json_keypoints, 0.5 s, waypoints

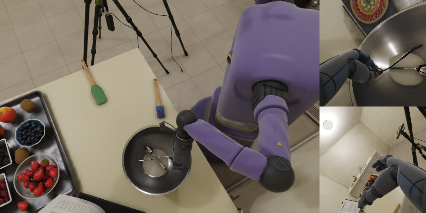R 405 -26 416, 27 96 4, 96 -27 -9, 83, tips 17 -11 104, 26 92 107, 7 92 107. L 353 529 93, 0 -1 -100, 26 -97 0, 0, tips 17 -37 105, 26 -50 106, 7 -50 106. Camera 416 696 937, 6 -39 -92, -96 -28 5
{"right": {"points": [371.7, -141.1, 411.5, 355.5, -12.0, 421.1, 453.8, -39.7, 411.4], "thumb": [16.7, -10.8, 104.2], "index": [26.3, 91.7, 106.6], "middle": [7.2, 91.8, 106.6]}, "left": {"points": [353.8, 529.4, 212.9, 356.0, 519.0, 92.9, 350.8, 538.3, 92.8], "thumb": [17.0, -37.3, 104.7], "index": [26.3, -49.6, 106.1], "middle": [7.2, -49.6, 106.1]}}

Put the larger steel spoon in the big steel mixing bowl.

{"right": {"points": [370.8, -141.4, 411.3, 354.5, -12.3, 420.8, 452.8, -40.0, 411.1]}, "left": {"points": [353.4, 530.1, 198.9, 356.0, 519.1, 78.9, 350.5, 539.7, 78.8], "thumb": [17.7, -38.2, 104.4], "index": [26.3, -48.6, 105.5], "middle": [7.2, -49.1, 106.0]}}
